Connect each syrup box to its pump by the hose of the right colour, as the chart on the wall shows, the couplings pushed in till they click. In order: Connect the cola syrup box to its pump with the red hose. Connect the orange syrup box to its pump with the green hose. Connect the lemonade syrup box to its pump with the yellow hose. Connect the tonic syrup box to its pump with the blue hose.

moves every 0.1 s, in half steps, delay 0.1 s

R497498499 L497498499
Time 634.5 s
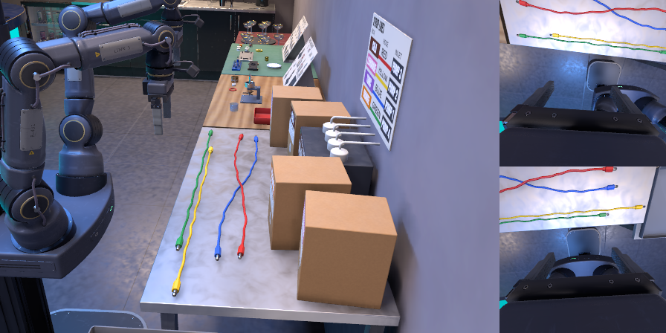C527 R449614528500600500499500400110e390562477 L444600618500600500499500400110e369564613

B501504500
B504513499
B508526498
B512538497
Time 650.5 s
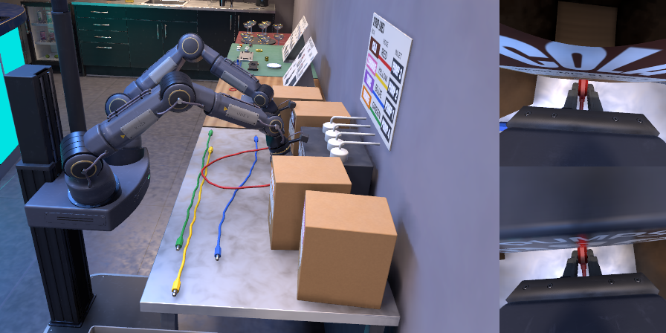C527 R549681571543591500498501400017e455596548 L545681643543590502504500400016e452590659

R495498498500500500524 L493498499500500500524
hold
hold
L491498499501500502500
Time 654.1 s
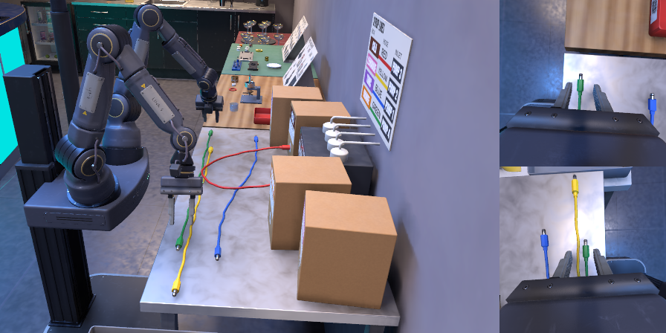C527 R462677502501590457400500499041e414564543 L467677699502590542600500496040e414566662

hold
L497498499
hold
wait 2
R499512498500500500491 L499510498
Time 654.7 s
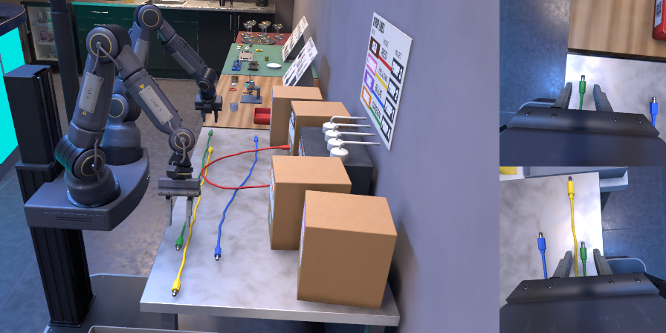C527 R461677501500590457400500501041e414564542 L466677699502590543600500497040e414566662

R497526499500502500500 L499524498
R497536499 L499534498
R498538501 L499536496
R496536501 L499534496
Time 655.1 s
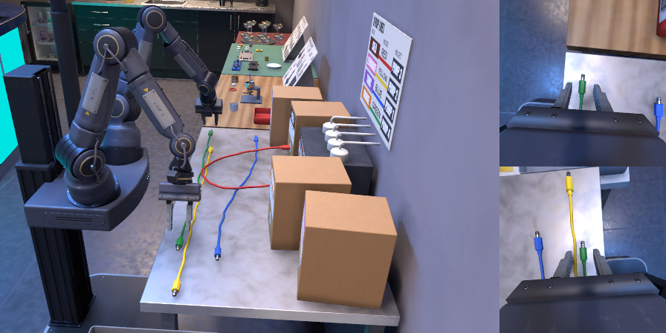C527 R461682501499590457400500502033e419566545 L467682699501590543600500497040e418567661

R498532501 L497528499500500500500
R498526501 L497520499
R496518500 L499514498
R489508500 L499508498
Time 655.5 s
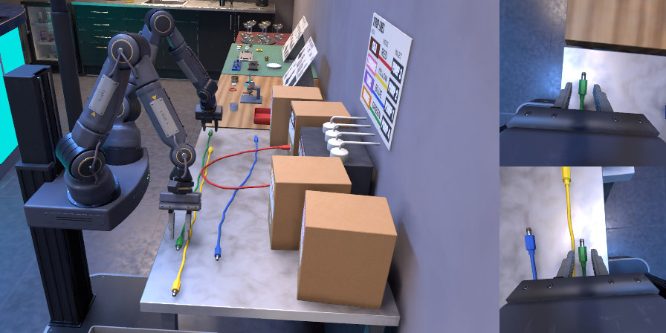C527 R461689502499590457400500502032e426570548 L466688699501590543600500497040e425570660

R483504500 L497508499
R480500499 L497506499
R480500499 L500506500
R487508499 L500508500
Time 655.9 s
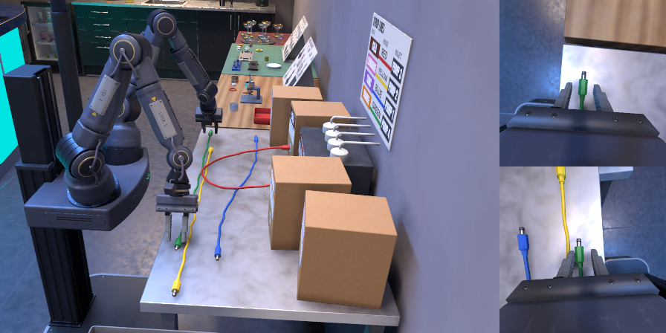C527 R458690502500590457400500502032e425570549 L466690699501590543600500497040e427571659

R496516500 L497512499
R499512498500502500500
hold
hold
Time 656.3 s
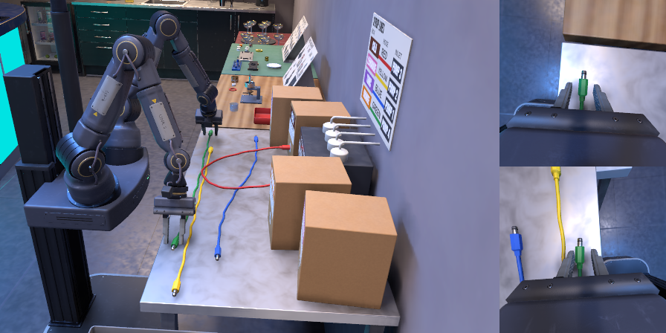C527 R457693502499590457400500502031e428571550 L467693699501590543600500497040e429572659

R497500499
hold
hold
R497500499500500500469 L497498499500500500460
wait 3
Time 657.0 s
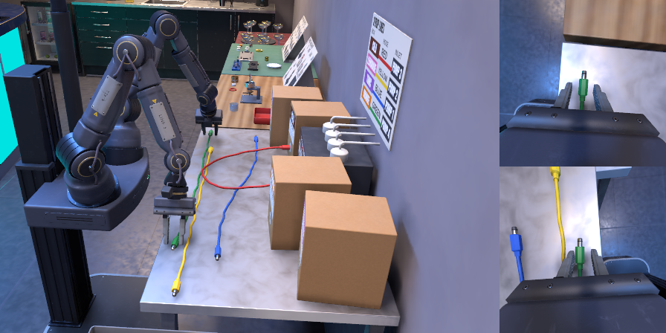C527 R457693502499590457400500503031e428571550 L466692699501590543600500497040e429571659

hold
hold
hold
hold
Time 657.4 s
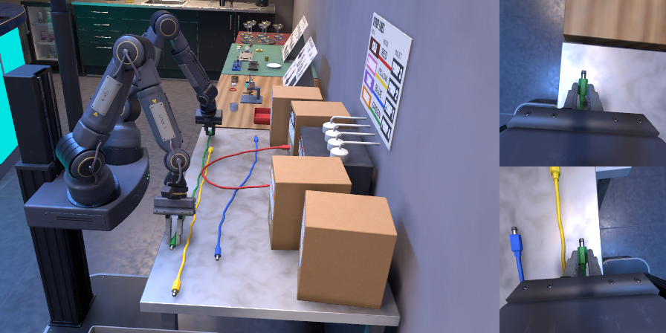C527 R457693502499590457400500503017e428571550 L466692699501590543600500497017e429571659

R498490501 L499492498
R498476501 L499478498
R496456501 L499458496
R495436504 L496436495
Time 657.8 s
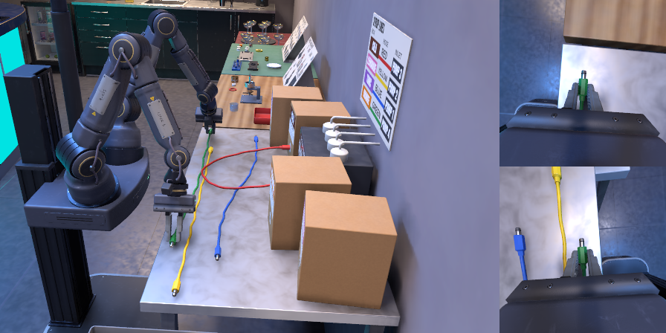C527 R457689502499590457400500503017e425570549 L466689698501590543600500497017e427571659

R496432506e427468469 L496432495
R497442503 L496444495
R497466499 L497466497
R499486498
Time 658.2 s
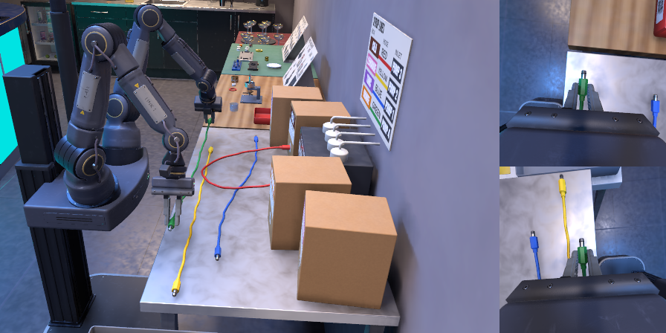C527 R456677503499591458400501503017e411563543 L466677697501591542600500497017e414566661

hold
hold
hold
hold
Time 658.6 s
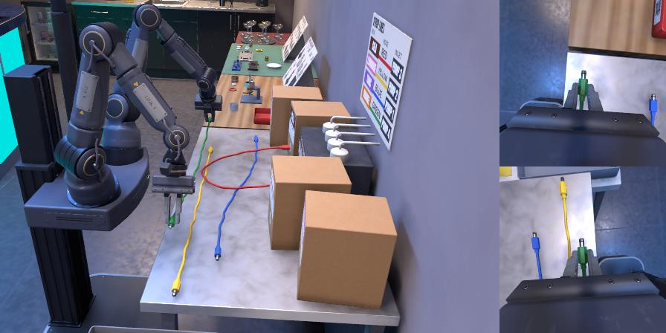C527 R456676503499590457400500503017e409563543 L466676698501590543600500497017e413566662

hold
hold
hold
hold
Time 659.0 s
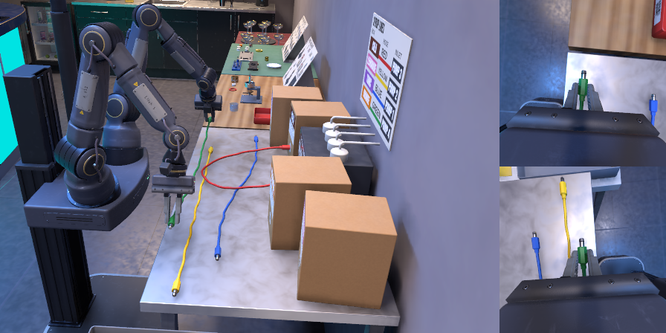C527 R456676503499590457400500503017e409563543 L466676698501590543600500497017e413566662

hold
hold
hold
hold
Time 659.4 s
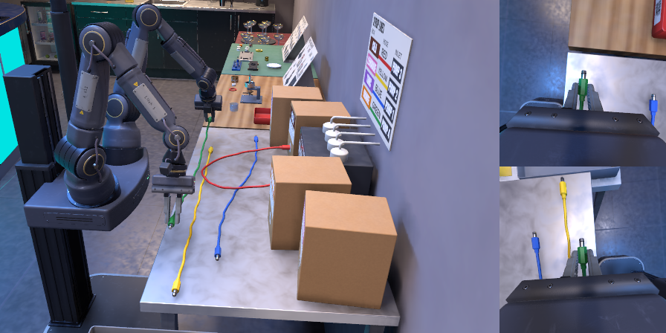C527 R456676503499590457400500503017e409563543 L466676698501590543600500497017e413566662

hold
R500490500502492506500 L500488496498506505500
R501480502504486511500 L501480491496512512500
R501470504506480515500 L501470487495520515500
R501468504506476519500 L500466485494524517500
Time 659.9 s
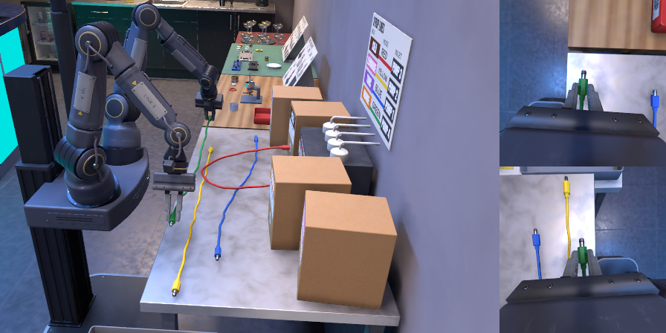C527 R457673503497591459400495496017e408562540 L466674696498591541599506491017e412566662

R502464506507472523500 L498462484494526522500
R502462506508472525500 L498462484493528525500
R502462506508472525500 L500462483494528522500
R502462506509470522500 L499462477494528522500
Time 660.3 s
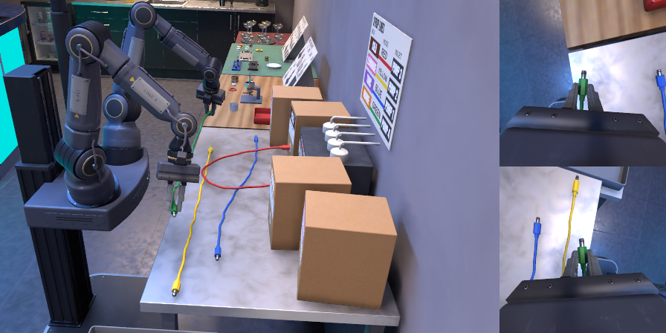C527 R458665505489592463407478472017e404561532 L467665693491592538592522468017e408565663

R505464507510468520500 L500462461493530520500
R506464509510468515500 L504462440490532517500
R508468510511468511500 L506466418489532511500
R512474508510468504500 L506472403489530504500
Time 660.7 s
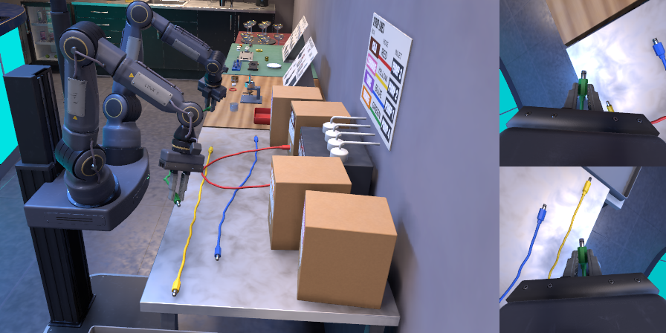C527 R459658506486593467417471452017e402561529 L467658683488593535581530449017e407565663

R513480510513470499500 L508478391487528501500
R513484510514472497500 L512480385487526499500
R513486510512474497500 L512484385486524497500
R513484510511476496500 L510486386486524497500
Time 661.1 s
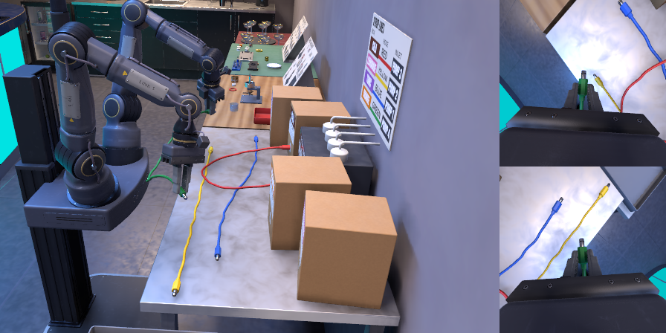C527 R463654509494596474432477431017e397561522 L470653657495596528567524430017e404564661

R516484513513476495500 L509490389488526496500
R518488512513474495500 L511492394488524496500
R520492512511474496500 L522496394488524496500
R522496513511476496500 L534498392488524496500
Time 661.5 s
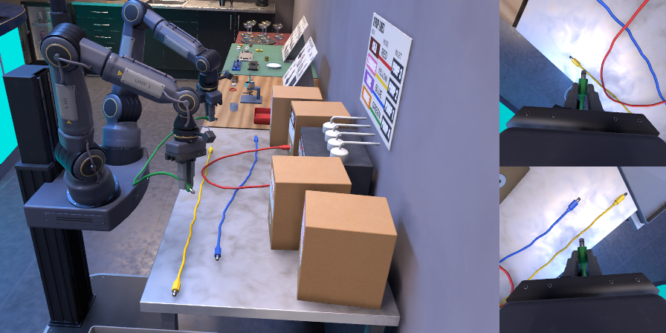C527 R466651511501598481443485419017e395562519 L472652636501598521555517418017e407563658

R527500513509478496500 L543500392490524496500
R530502510509478494500 L550502398489522494500
R530506512509478494500 L554506403489520494500
R532508511509480494500 L559508410491518495500
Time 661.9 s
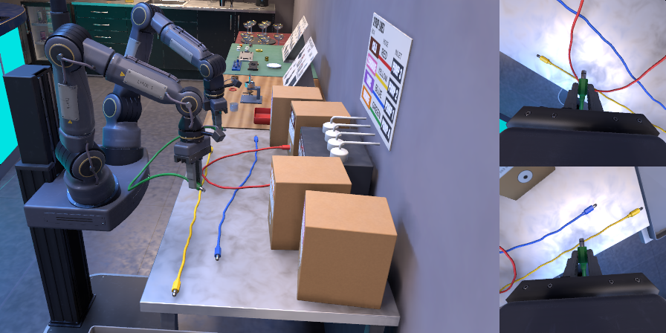C527 R473652513507599489458493410017e397562520 L481652613507599513540509409017e417564649

R534510510507480495500 L566508411493520494500
R535510512507480495500 L569508408491520495500
R534510510509482494500 L566508411491518495500
R534512510509482494500 L565510416493518492500
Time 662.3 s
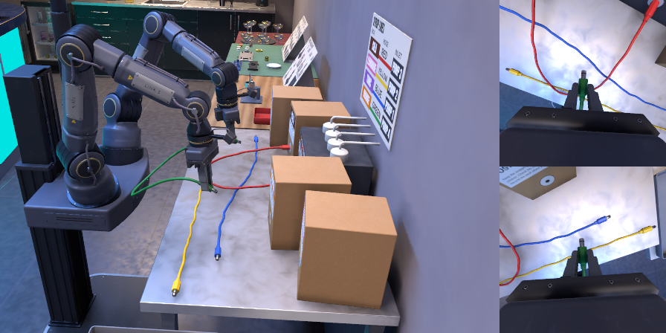C527 R481654515512599495472499404017e402562522 L495654593511599506527503404017e429569638

R534512510506482493500 L566512413493518492500
R535510512506480493500 L566512413491518495500
R535508512509480494500 L568510410491520495500
R538512513509482494500 L569512414493518492500
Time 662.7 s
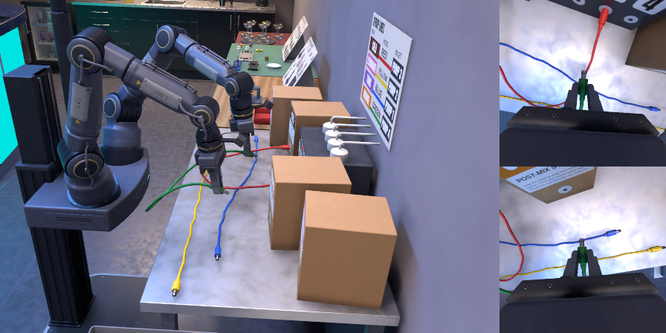C527 R490657517517599504488506401017e410564523 L511657571515599498512496401017e444581622

R539522512505484491500 L568520421493516488500
R546536512505484485500 L569534429494516485500
R554556511503488480500 L571554450496512478500
R557572507501494476500 L569568472497506475500
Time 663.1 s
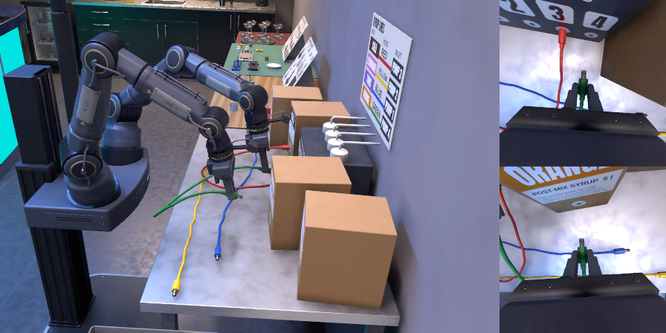C527 R498664519524597509498510400017e416566523 L524663557522597492501492400017e451591613

R552574507500498474500 L561572491498502473500
R543564504501500476500 L549566500499500477500
R529546501500500483500 L532548504500500483500
R518532501499500487500 L519532505499500487500
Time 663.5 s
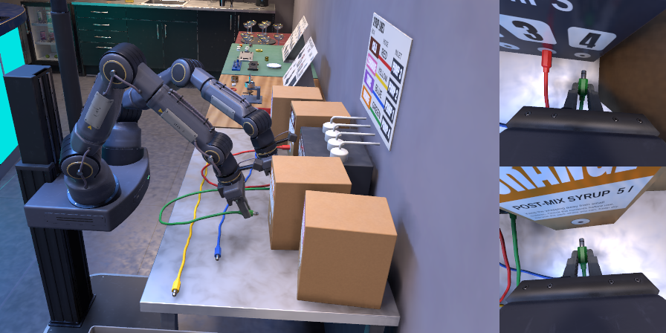C527 R509679519539592510502510400017e427572521 L536678554538592490498491400017e455600608

R508516503 L509514505
R501504502 L501504502
hold
hold
hold
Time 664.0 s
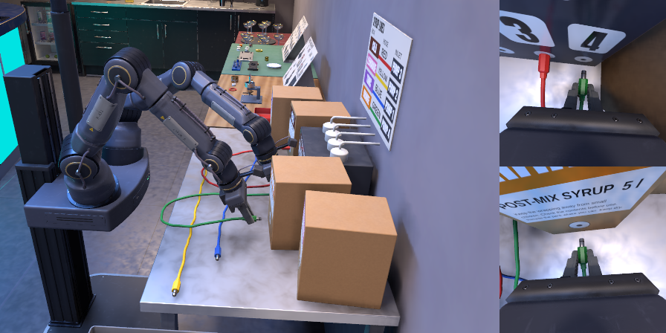C527 R511682519543590509502509400017e430574520 L538681554542590490497490401017e456602607

hold
R498498505 L498498505
hold
R498498505
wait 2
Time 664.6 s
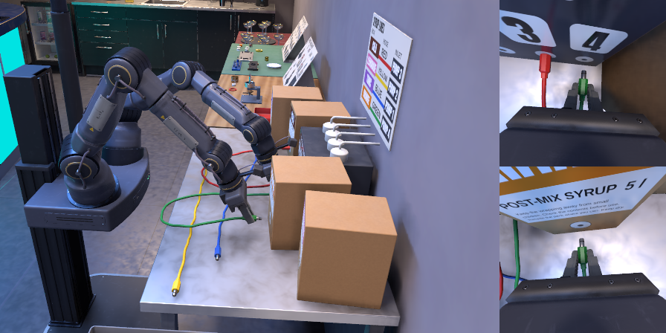C527 R511682520543590509502509400017e430574520 L538681554542590490497490401017e456602607

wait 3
R513492499 L510498503
R525490499 L521498504
R526492500 L524500506
R520496503 L521498504
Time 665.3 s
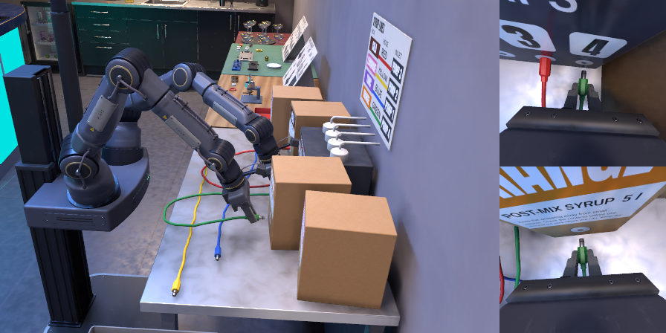C527 R514681519543590509502509400017e432575520 L540681554542590490497490401017e457604607

R521496504 L520498503
R526498505 L524498501
R527498502 L527500504
R530494501 L529500503
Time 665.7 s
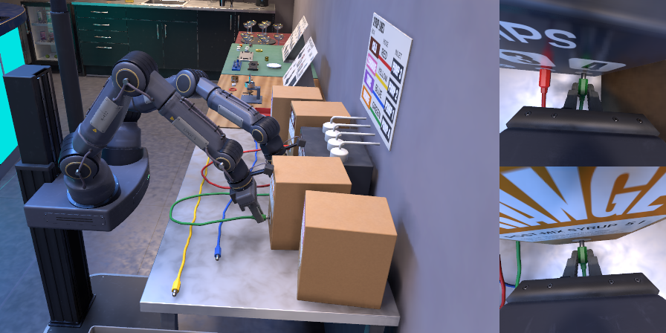C527 R519681520542590509502509400017e435577521 L545681554542590490497490401017e459609606

R524494501499500498500 L525500503
L519500503
R504496499 L510500503
R495496498 L500502504
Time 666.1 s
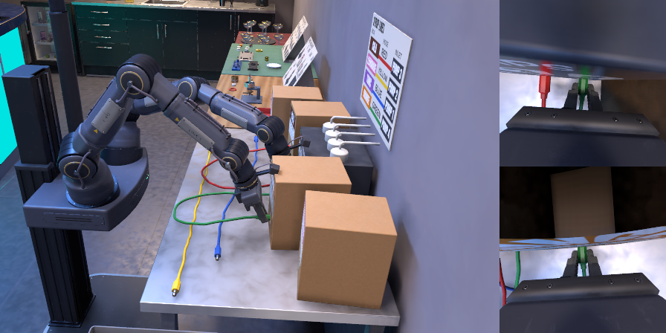C527 R521681520541591510503509400017e437579522 L547681554540591490497490400017e461613605

R493496499 L497502503
hold
L500500504
hold
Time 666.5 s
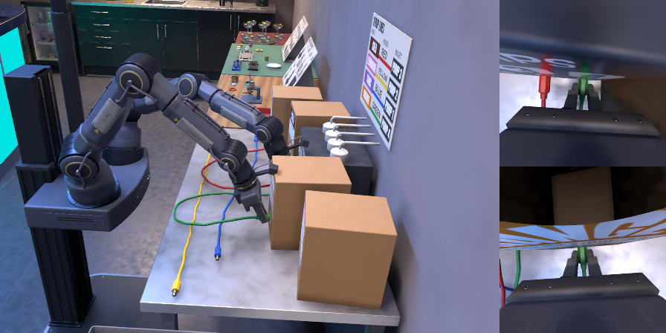C527 R521681520542590510503509400017e436578521 L547681554542590490497490401017e460611605

R496496500500500500524 L500500504499500498523
hold
hold
L499500503
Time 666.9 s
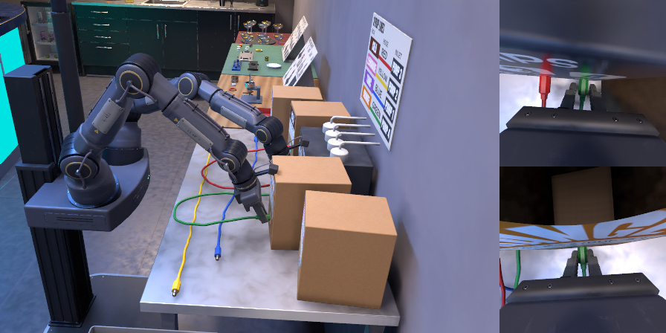C527 R521681520542590510503509400017e436578521 L547681554542590489497490401032e460610606

hold
hold
R496496501 L496494501
R488480503 L486480503
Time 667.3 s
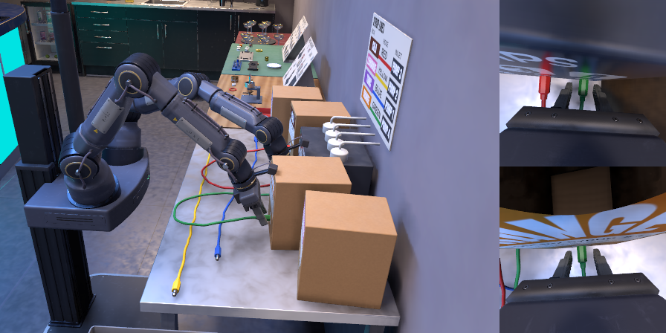C527 R521681519542590510503509400041e436578521 L547681554542590489497490401040e460611606

R477462501500502500500 L472462505500498500500
R462446491500506500500e457468511 L457446515500494500500
R452444483498514501500 L448444532503486501500e467432526
R453462469498524501500 L442462555503476501500
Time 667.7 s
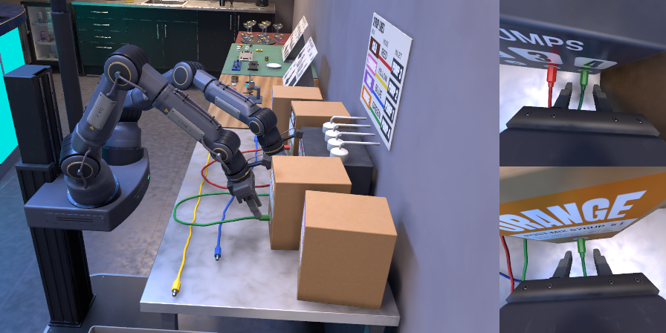C527 R515673518542590508500509400041e429573522 L541673556543590491500490401040e457602608

R457484457498534501500 L438484577501468502500
R461498451498538501500 L440498582501464504500
R461500451499540503500 L440498587503462503500
R461500451499538503500 L441498584503462503500
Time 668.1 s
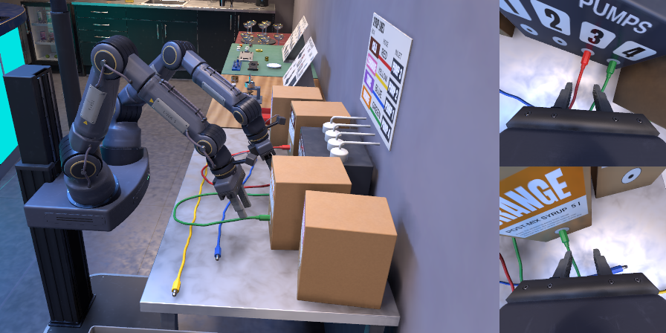C527 R506669509543590497475508403041e421568526 L529670572542591502523491403040e448587614

R460500449496538501500 L442498586501462504500
R460498449496538501500 L440500582501462504500
R460498449497540503500 L438498581503462501500
R460498449499540503500 L438498581503462501500
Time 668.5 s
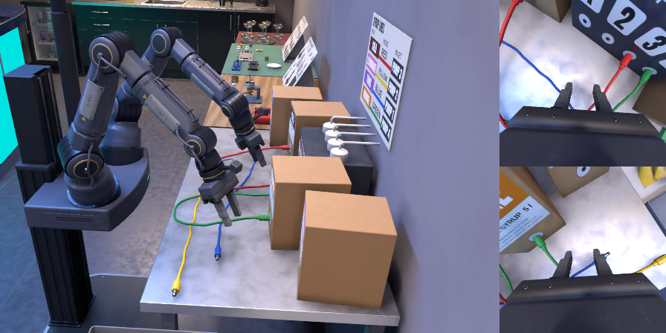C527 R498669498538591484449506414041e419566530 L517670590538591514549493413040e438578618

R458500450498538501500 L439500585503462503500
R458500450498538501500 L440500587503462503500
R461500451496538501500 L441500584503464503500
R462502453497538503500 L440500582503464503500
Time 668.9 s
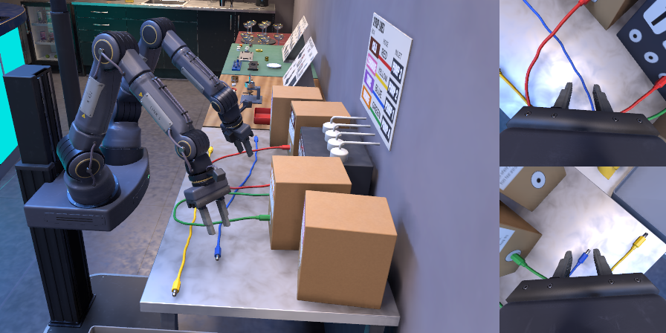C527 R489670487531591473427505432041e420566535 L505670608532591526571495430040e430571622

R459504452499540503500 L437502584501462504500
R460506449498540501500 L436504582501462502500
R459506452496538501500 L438508581503464501500
R457510451496538501500 L438512583503462503500
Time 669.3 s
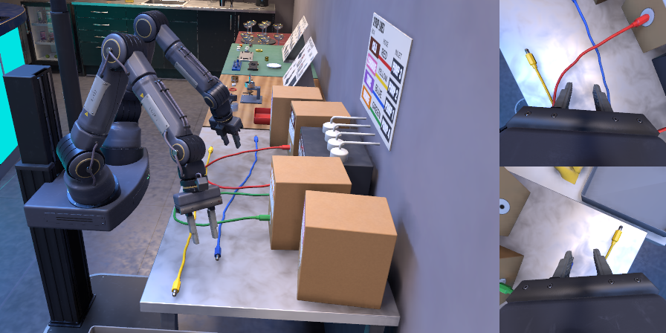C527 R481671476521591464410503456041e424568539 L492671626522591534588497452040e424567627

R457512451498538501500 L438514583503462503500
R457516451499538503500 L439514580503462501500
R457516452499538503500 L442514577503464501500
R464514458498534501500 L449514566501468502500
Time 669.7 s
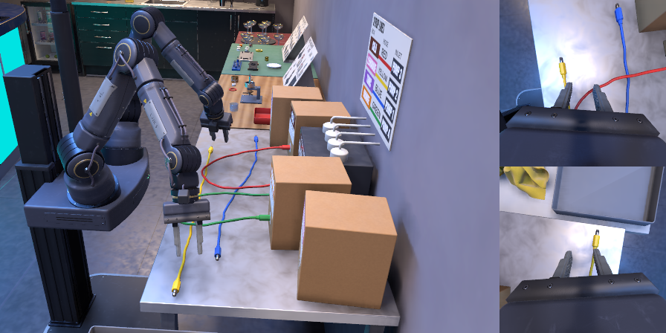C527 R472674466508591459401501483041e431572541 L480674643511591540598498478040e420565632

R468510463498528501500 L454514557501472502500
R477506475498520501500 L463510543501480502500
R484504483498514501500 L473506530503488501500
R493502492 L487502516503494501500
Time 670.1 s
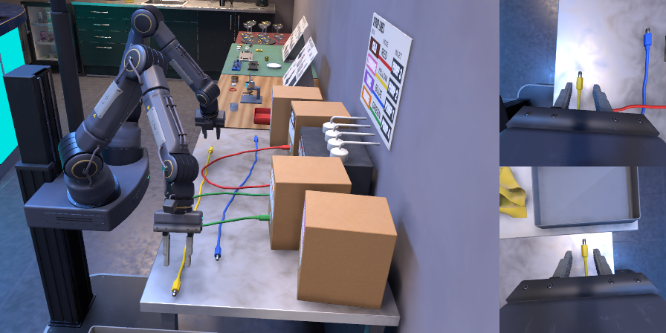C527 R466677459500590457400501502041e437576540 L471677654502591542600500496040e419564635

R497500497500502500500
L498498501
hold
hold
hold
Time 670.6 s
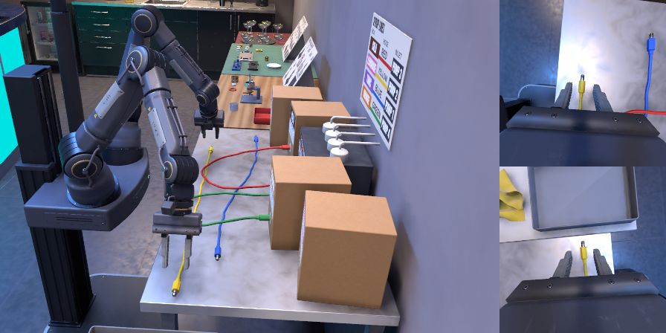C527 R466677458499590457400500504041e438577539 L470677655501590543600500498040e419564635

hold
L499500498
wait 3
R498508501 L496508501
R498516501500498500500 L494516502
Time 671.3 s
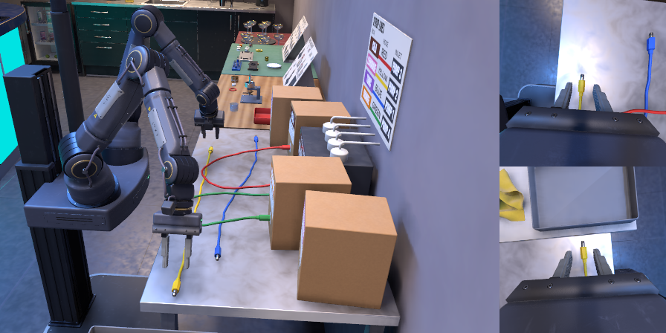C527 R466677458499590457400500504041e438577540 L471677655501590543600500498040e419565635

R497526499 L496524501
R497532497500498500500 L498528501
R497544499 L497542499e537518485
R496552501500498500500 L497554499e546524480
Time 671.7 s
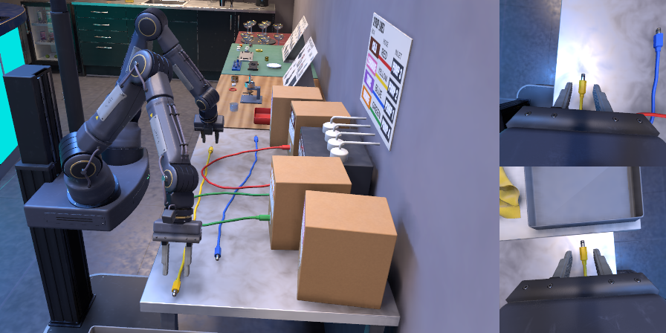C527 R465684458499590457400500503041e440579537 L470683655501590543600500498040e423566632

R496542501 L498546501e539522478
R498526501 L498528501e525514486
R498512501 L496514501e514508492
R496506501 L498508501
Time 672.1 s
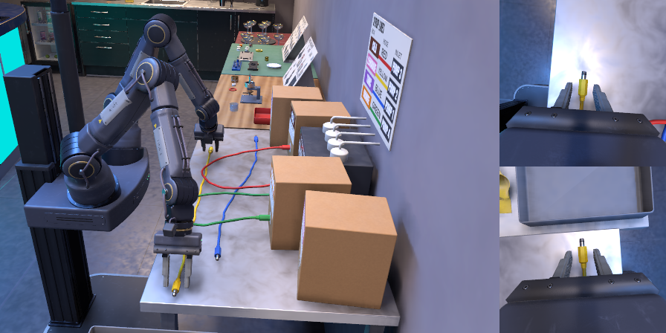C527 R465692458499590457400500502041e445583535 L470692655501590543600500498040e430570628

hold
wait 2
R500498500499500498460 L496498501500500500460
hold
hold
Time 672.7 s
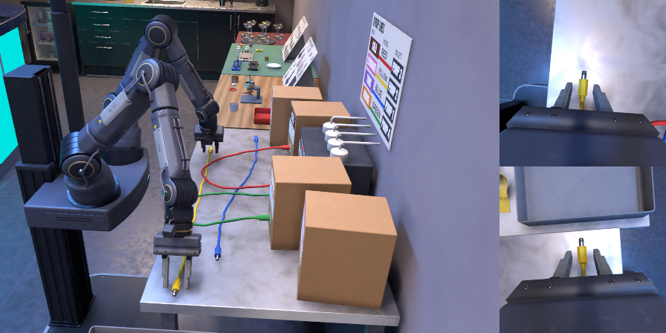C527 R465692458500590457400500502041e445584534 L470692655501590543600500498040e431571628

hold
hold
hold
hold
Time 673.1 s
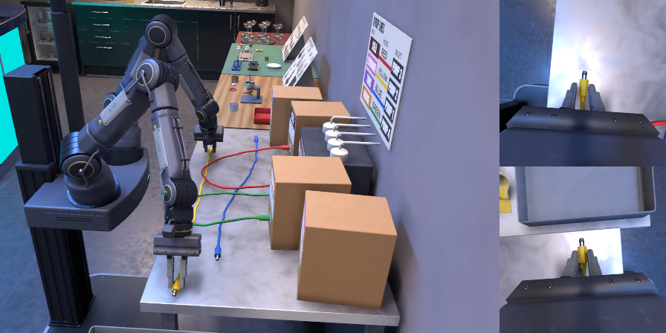C527 R465692458500590457400501502017e445584534 L470692655501590543600500498017e431571628

hold
R499490503 L500492500
R497476503 L503478501
R497456503 L500458500
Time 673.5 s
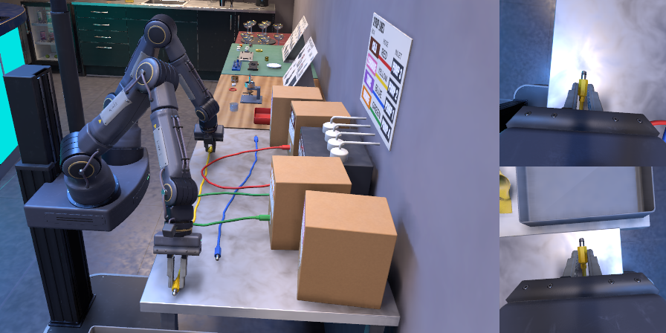C527 R465690458500590457400501502017e444582535 L470690655501590543600500498016e430570629

R495434504 L497438499
R497430503 L495434498
R497444503 L497446497
R500464500 L499466498500498500500
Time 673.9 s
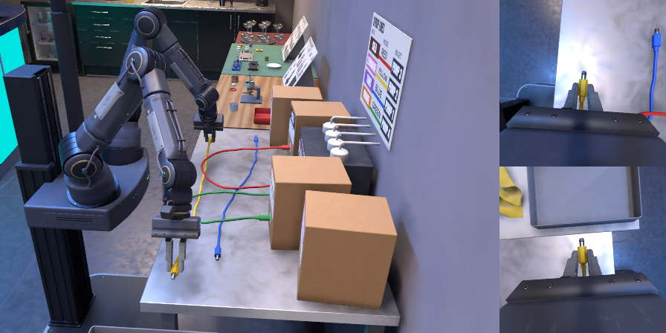C527 R465679459500590457400501502017e438577538 L470679655501590543600500498016e422565634

R500484500 L500484500
L499496503500500500500
hold
hold
